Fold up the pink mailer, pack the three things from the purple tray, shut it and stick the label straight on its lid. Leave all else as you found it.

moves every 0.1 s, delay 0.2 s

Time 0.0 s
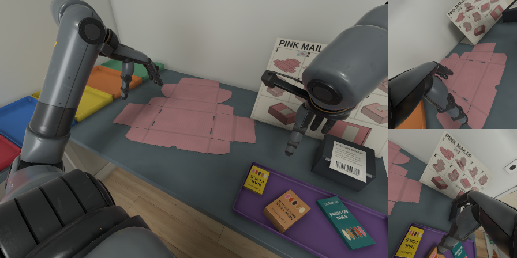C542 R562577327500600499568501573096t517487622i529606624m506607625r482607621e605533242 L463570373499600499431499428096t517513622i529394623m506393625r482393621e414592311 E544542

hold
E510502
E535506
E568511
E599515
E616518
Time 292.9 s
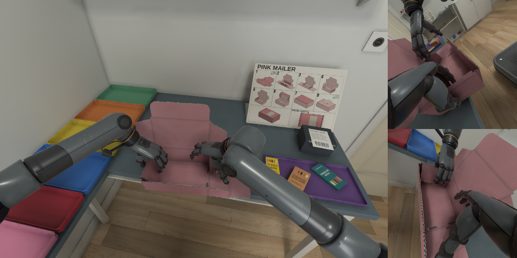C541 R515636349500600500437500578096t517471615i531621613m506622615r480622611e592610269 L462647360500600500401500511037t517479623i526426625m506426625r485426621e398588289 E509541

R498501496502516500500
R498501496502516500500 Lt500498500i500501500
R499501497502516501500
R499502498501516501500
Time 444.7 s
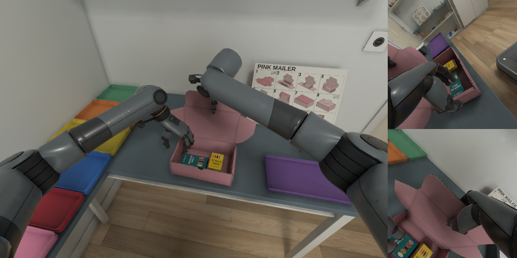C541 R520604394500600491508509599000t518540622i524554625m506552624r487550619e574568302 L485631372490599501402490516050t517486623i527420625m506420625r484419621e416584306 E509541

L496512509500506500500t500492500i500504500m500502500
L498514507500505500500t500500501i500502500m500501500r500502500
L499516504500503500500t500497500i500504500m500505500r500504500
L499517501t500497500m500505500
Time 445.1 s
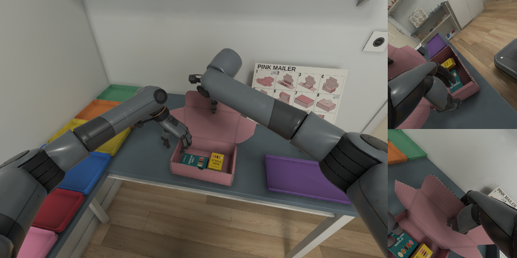C541 R520604394500600491508509599000t518540623i524554625m506552624r487550619e574568302 L483635375490600502403490523038t517480623i526426625m506425625r485426621e420585308 E509541

L500517500t500498500i500502500m500501500
L500515500t501487497i499507498m500502499
L500509500t500499500i500501500m500501500
L500503500t500496499i500503499m500502499
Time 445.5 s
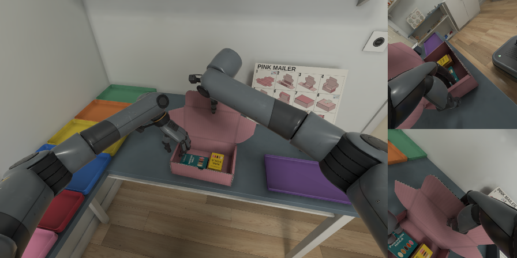C541 R520604394500600491508509599000t517540623i524554625m506552624r487550619e574568302 L483642375490600502404490525033t517478624i526429625m506428625r485429621e422587308 E509541

Lt499505501i500497501m500501500
hold
Ri499483492m500492496 Lt500500501i500501501m500501501r500503500
Lt500496500i500505500m500504500r500505500
Lm500504500r500505500
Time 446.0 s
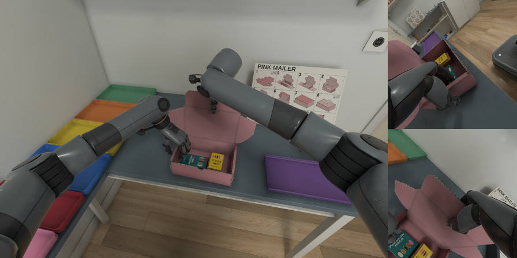C541 R520604394500600491508509599000t517540623i524554625m506552624r487550619e574568302 L483644375490600502404490525029t517476623i526431625m506430624r485430621e422588307 E509541

Lt500495500i499506500m500505500r500505500
Li500505500m500504500r500505500
Lt500497500i500505500m500504500r500505500
Lt500496500i500501500m500505500r500506500
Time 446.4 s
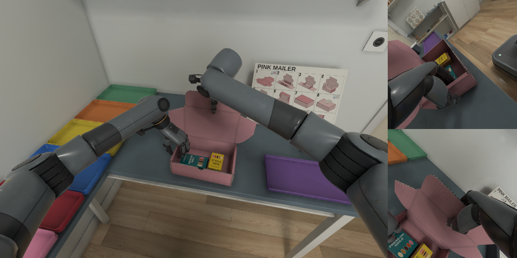C541 R520604394500600491508509599000t517540623i524553625m506552624r487550619e574568302 L483643375490600502404490525017t517470623i525437625m506436624r486436621e422588307 E509541

Lt500496500m500504500r501506500
Lt500496500m500502500r500500499
Lt500496500m500499500r500499499
Lt500496500r500499499
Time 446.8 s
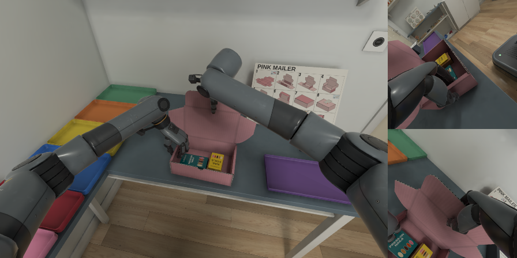C541 R520604394500600491508509599000t518540623i524554625m506552624r487550619e574568302 L483643375491600502404490525011t517466623i525438625m506439625r486440622e422588307 E509541

Lt500496500
Lt500496500
Lt500498500
Rt499526487 Lt501490497i499508498m500504499r500502499
Lt502480491i499514495m500508497r500503499
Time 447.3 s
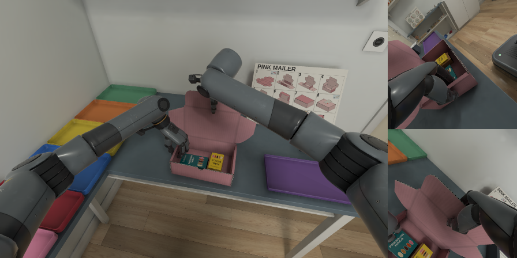C541 R520604394500600491508509599000t517540623i524554625m506552624r487550619e574568302 L483643375490600502404490525008t517462624i525438625m506437625r486438621e422588307 E509541

Lt504472486i498519493m500510496r500505498
hold
Lt504473487m500509496
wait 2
R500503500t499514495i499491496m500496498 L500502500
Rt500501500i500499500m500499500 L500504500
Rt500499500i500501500m500501500r500501500
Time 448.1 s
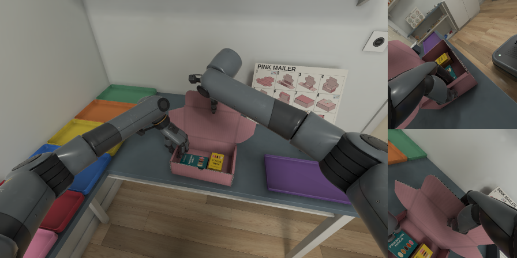C541 R520604394500600491508509599000t517540623i524554625m506552624r487550619e574568302 L483644375491600502404490525004t517460623i525440625m506439624r486439620e422588307 E509541

Rt500499500i500502500m500502500r500502500
Rt499499500i500502500m500503500r500503500
Rt499498500i500503500m500503500r500504500
R500501500t499492500i501509500m500508500r499509501
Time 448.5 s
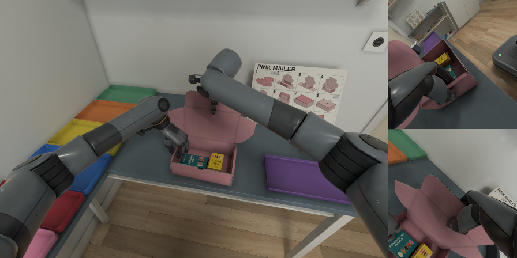C541 R520604394500600491508509599001t517537623i524556625m506553624r487551619e574568303 L483644375491600502404490525004t517460623i525440625m506440624r486440620e422588308 E509541

Rt500492500i501507500r499509502
Rt500495500m500506500r499508502
Rt500499500i500501499
R499496501501501500500
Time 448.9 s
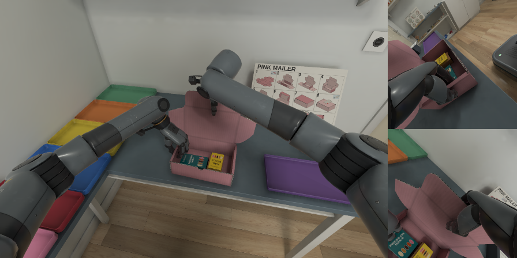C541 R520605394500600490508510599015t517530623i525563625m506561624r486560620e574568303 L483644375491600502404490525004t517460623i525440625m506440624r486440620e422588308 E509541

R497489501504504500500i500499500
R496483501506505499500
R497481500508505498500
R498481500509505498500
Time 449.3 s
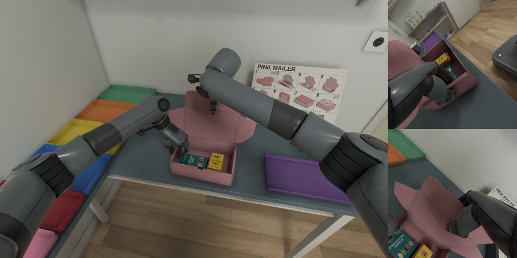C541 R519601394500600494512506599016t517530623i525563625m506563624r486563621e574567303 L483644375491600502404490525004t517460623i525440625m506440624r486440620e422588308 E509541

R499483500510505498500
R500486500510503498500
R500489499508502499500
R500493499506502499500
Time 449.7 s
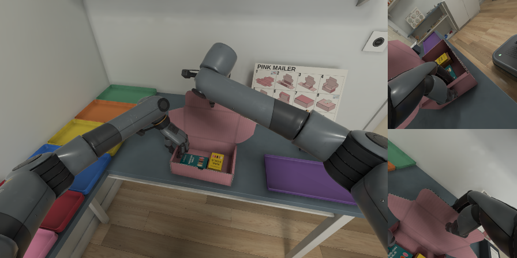C541 R518593394503600509519491598016t517530623i525563625m506563624r486563621e576567302 L483644375491600502404490525004t517460623i525440625m506440624r486440620e422588308 E509541

hold
hold
hold
hold
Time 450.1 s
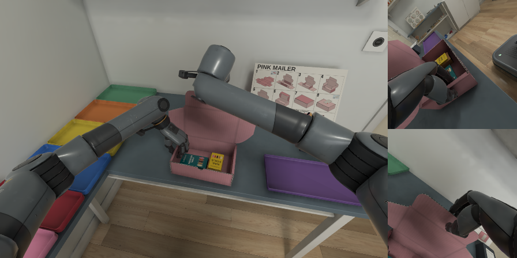C541 R518591394504599516521483596016t517530623i525563625m506563624r486563621e578567302 L483644375491600502404490525004t517460623i525440625m506440624r486440620e422588308 E509541

hold
R500501501
hold
R500501501
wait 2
Rt500504501i499494500m500496501r500495500
Lt505473487i499518493r500503499
Rt500505500i499494499m500496500
Rt500507500i499493500m500494500r500495500
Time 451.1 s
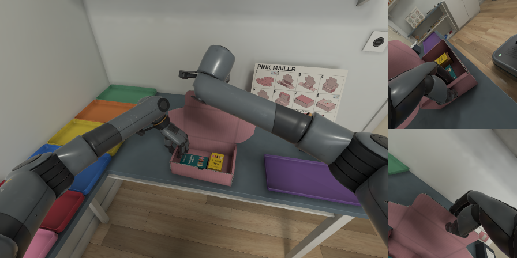C541 R518591394504599516521484596012t517532624i525560625m506561625r486561621e577567302 L483644375491600502404490525004t517460623i525440625m506440624r486440620e422588308 E509541

Rt500507500m500494500r500495500
Rt500506500m500495500r500495500
Rt501506498i500494498m500499499r501493500
Rt502518492i499488495m500496497r500498499
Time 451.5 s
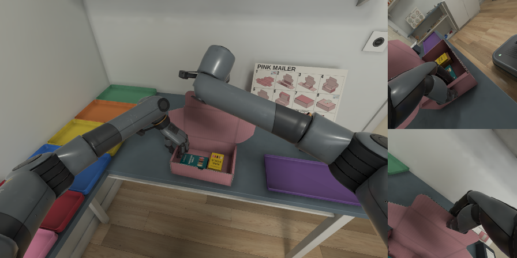C541 R518591394504599516521483596001t517537625i524555626m506555625r487555621e577567302 L483644375491600502404490525004t517460623i525440625m506440624r486440620e422588308 E509541

Rt504528486i499483492m500493496r500495498
Rt505532484i499482491m500493496r500494497
Ri498481491m500493496r500495498
R500500501502500500500
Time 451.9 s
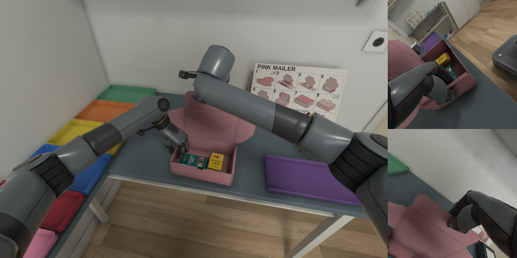C541 R518591394504599516521484596000t516539623i524553625m506553624r487553621e577567302 L483644375491600502404490525004t517460623i525440625m506440624r486440620e422588308 E509541

R500500500506501499500m500493497
R500501498508501498500
R499501497509500498500
R499501497510500498500e508503497
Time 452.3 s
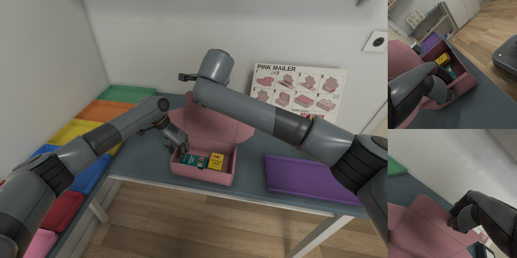C541 R518591394506597523521477595000t516539623i524553625m506553624r487553621e579568301 L483644375491600502404490525004t517460623i525440625m506440624r486439620e422588308 E509541

R499501497510501498500
R499501497511501498500
R499502496511501497500
R499502496512501497500 L500504500
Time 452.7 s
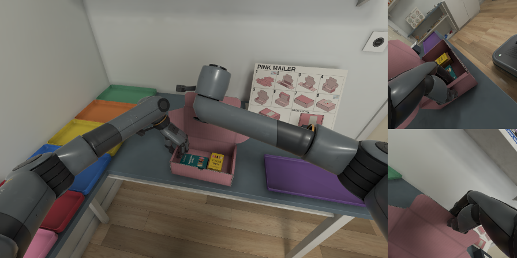C541 R518591393509592537520462590000t516539623i524553625m506554624r487554621e582571299 L483644375491600502404490525004t517460623i525440625m506440624r486440620e422588308 E509541

R499502495512500497500
R499502494512500497500
R499503493513500497500
R499504492514500497500t505530486r501493497
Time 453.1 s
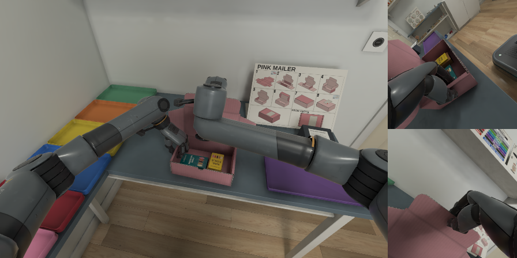C541 R518592391513584553518446582000t516539623i524553625m506554624r487554622e585574298 L483644376491600502404490525004t517460623i525440625m506440624r486440620e422588308 E509541

R499505492514500497500e504506496
R498507491514501497500e503505497
R498508490514501497500
R499508493510500498500
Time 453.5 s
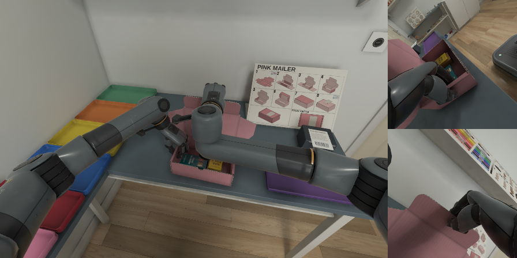C541 R517593387517571569516429569000t516539623i524553625m506554624r487554622e587577296 L483644376491600502404490525004t517460623i525440625m506440624r486440620e422588308 E509541

R500506498505500499500
hold
hold
hold
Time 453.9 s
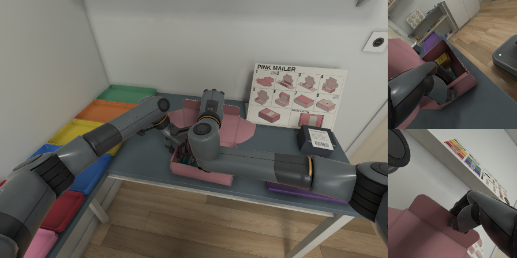C541 R516593385518563575514423562000t516539623i524553625m506554624r487554622e587579296 L483644376491600502404490525004t517460623i525440625m506440624r486440620e422588308 E509541

R501507499505500499500
R500511495511500497500
R499513493513501497500
R500514494513501497500
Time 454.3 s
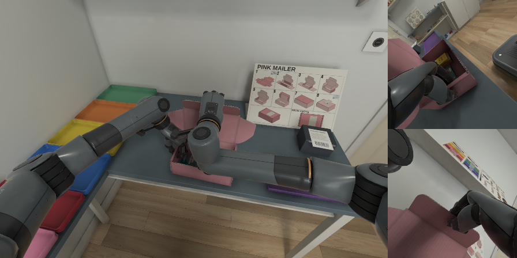C541 R516594384519557580512418555000t516540623i524553625m506554624r487554622e587580295 L483644376491600502404490525004t517460623i525440625m506440624r486440620e422588308 E509541

R500516495513500497500 Lt506472486m500508497
R500517496512500497500t506528487r501492496
R500517497512500497500e492507500
R501517497512500498500e491506501
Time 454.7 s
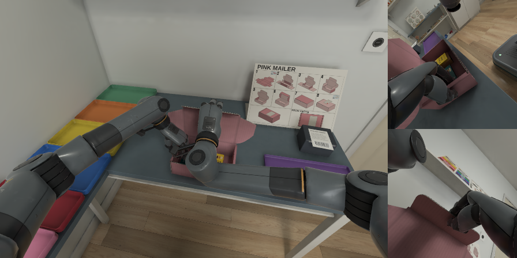C541 R515598381522538590508408537000t516540623i524553625m506554624r487554621e585584294 L483644376491600502404490525004t517460623i525440625m506440624r486440620e422588308 E509541

R500517497511500498500
R501517498510501498500
R501517499509501498500
R501516501508501498500
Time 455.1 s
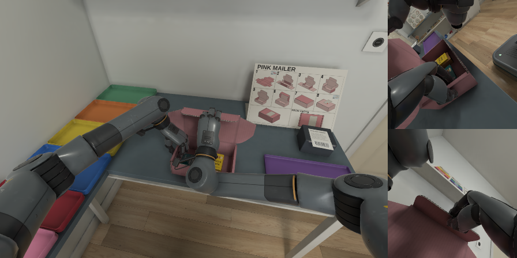C541 R515603379522520595504402520000t517540623i524553625m506554624r487553621e581587294 L483644376491600502404490525004t517460623i525440625m506440624r486440620e422588308 E509541

R502515502508500498500t505529486m500494497r500495497
R502515503507500499500
R502515503506501499500
R501513503505501499500
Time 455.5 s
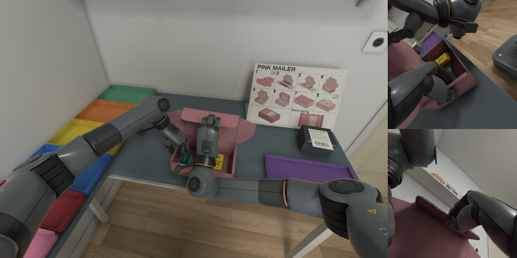C541 R515607379523506597501400506000t517539624i524553625m506553624r487553620e576591294 L483644376491600502404490525004t517460623i525440625m506440624r486439620e422588308 E509541

R501510503r500497498
R502507503500500500500
R502505502
R501504502498501500500
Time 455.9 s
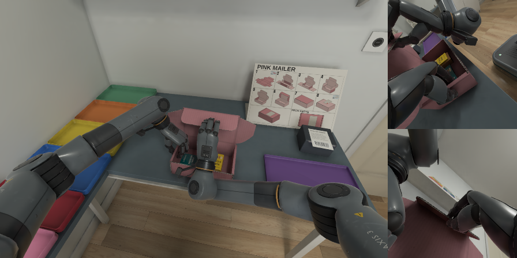C541 R515609380523499597500400499000t517539624i524553625m506554624r487553620e573593294 L483644376491600503404490525004t517460623i525440625m506440624r486439620e422588308 E509541

hold
hold
R501500495496501501500t503516494i499490496m500497499r500499500
R501496488495501501500t500499500i500499500m500499500r500500501
R503494485495502501500i500501500m500501500r500501500
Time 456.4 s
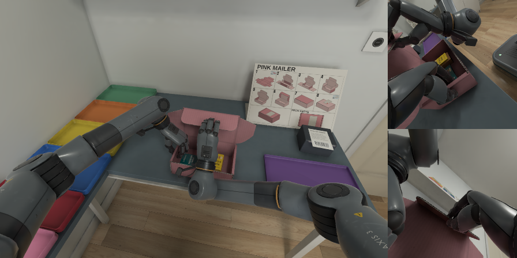C541 R515609379523499597499400500000t517539624i524553625m506554624r487553619e574593293 L483644376491600502404490525004t517460623i525440625m506440624r486440620e422588308 E509541

R505493484495502501500t500499500i500502500m500502500r500502499e515494499
R507494484494501502500t500499500i500502500m500503500r500503500e517493498
R508495483494499502500t500497500i500502500m500503500r500503500
R510496483493498502500t500492500i501512500m500509500r500505500
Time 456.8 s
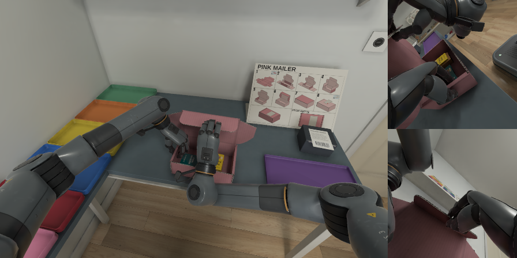C541 R515606371524507597501400507002t517537624i524556626m506556624r487555620e581590292 L483644376491600502404490525004t517460623i525440625m506440624r486440620e422588308 E509541

R512497485493497502500t500488500i502515498m500513500r499513500
R514498489493496503500t500484500i502520497m500516500r499516501
R515499493493496503500t500482500i502517499m500517501r498518501
R516499495493496504500t500485499i501512500m500515500r498517501
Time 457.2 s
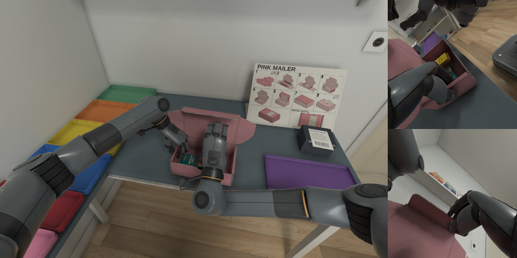C541 R520605364518519596504402519028t517526624i526571624m506569624r486567620e591588289 L483644376491600502404490525004t517460623i525440625m506440624r486440620e422588308 E509541

R515500496493496504500m500508500r499510500e522488491
R510500497496497502500t500495500
Rr500501500
hold
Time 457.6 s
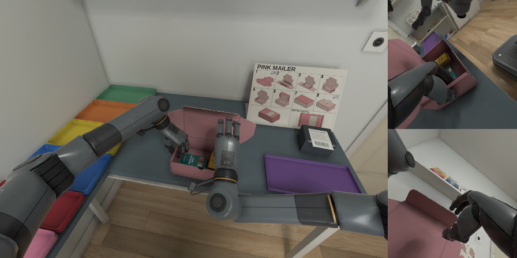C541 R526605361512529595507404528054t517512623i527583624m506583625r484582621e600583285 L483644376491600502404490525004t517460623i525440625m506440624r486440620e422588308 E509541

hold
L499502500t504479491i499514495m500506498r500502500
L499501500t501493497i500505498m500502499r500501500
Lt500501500i500499500m500499500r500499500
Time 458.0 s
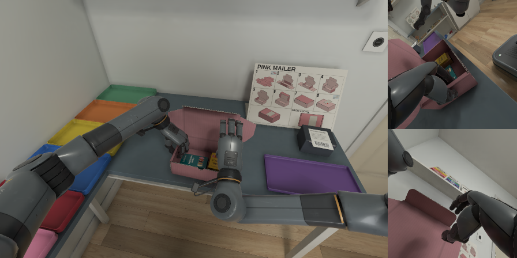C541 R526605361512529595507404528056t517510624i527583624m506583625r484583621e600583285 L483644375491600502404490525004t517460623i525440625m506440624r486439620e422588308 E509541

Lt500501500
Lt500501500i500498500m500498500r500498500
Lt500502500i500498500m500498500r500497500
Lt500507500i501495500m500494500r499494500
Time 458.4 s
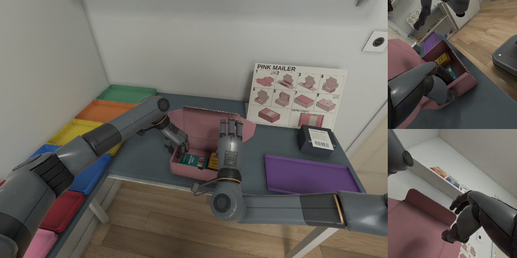C541 R526605361512529595507404528056t517510624i527583624m506583625r484583621e600583285 L483644375490600502404490525008t517463623i525438625m506438624r486438621e422588307 E509541

Lt500514500i501488500m500489500r499490500
Lt500518500i502484499m500486500r499489500
R500500500499500500500 L501498499t500515500i501490500r499489500
R506500498497498501500 L500488499m500496500r499494500
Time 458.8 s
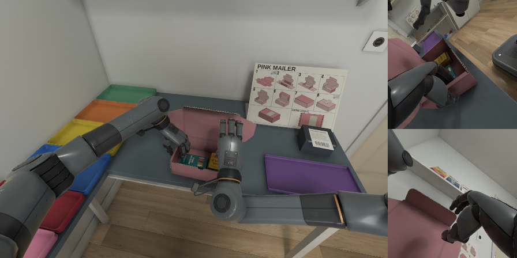C541 R526605361512529595507404528056t517510624i527583624m506583625r484583621e600583285 L483644375490600502404490525031t517474623i526427625m506427624r485428621e422588307 E509541

R513499496494496503500 L499476499
R516498494492495504500 L500471499e492488502
R517499494492495504500 L500472498e493488503
R516499496493495505500 L499478498498498500500
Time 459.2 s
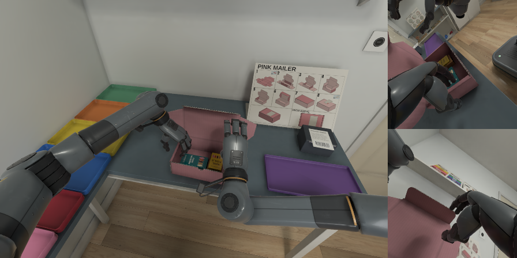C541 R530605360506537593509407537056t517510624i527583624m506583625r484583621e607580281 L483636375490599502404490524044t517483623i526423625m506423624r485423621e420585308 E509541

R515500497492495506500 L498484500496494500500
R515500497492496506500 L495488501495491500500
R516500498493496507500e516483485 L492490500494490500500
R515500499493496507500 L488491499493489500500
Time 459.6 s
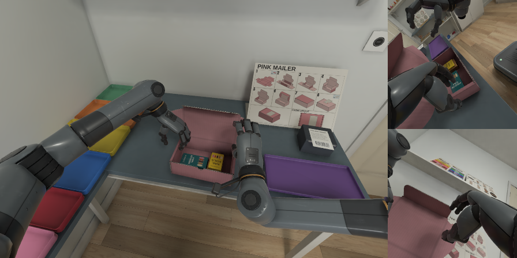C541 R537605358496548588513413548056t517510624i527583624m506583625r484583621e615574274 L482628374490599497402491517044t517483623i526423625m506423624r485423621e418582308 E509541

R515501501493496507500 L486491500492488500500
R515501502493496508500 L485492501492487500500
R516500502493496508500 L484493503492487500500
R515500502493495507500 L486494504492487499500
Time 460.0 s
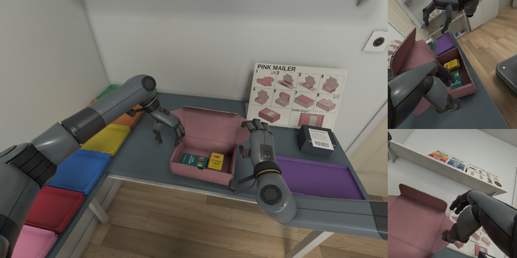C541 R543606358485556581520421558056t517510624i527583624m506583625r484583621e621567267 L476624374492598484400492500044t517483623i526423625m506423624r485423621e415580307 E509541

R515501502493495507500 L487493505492487498500
R515501503492496508500 L488493506493487497500
R515501504492496508500 L489493506493486496500
R514501505493496508500 L489494506493486496500
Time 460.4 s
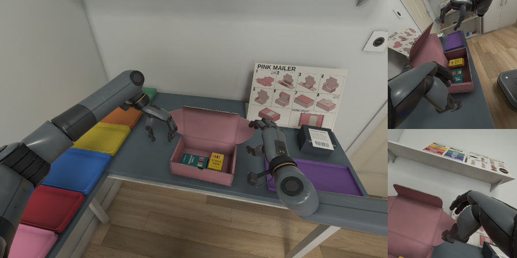C541 R549606358472563573524431568056t517510624i527583624m506583625r484583621e625561260 L470620376499596472402494481044t517483623i526423625m506423624r485423621e413579306 E509541

R514501505493496507500e504487491 L488493506493486495500
R512501505493496507500 L488494507493486495500
R511502505493496508500 L489495507493485495500
R510503505493498509500e503504491 L490496507493485495500
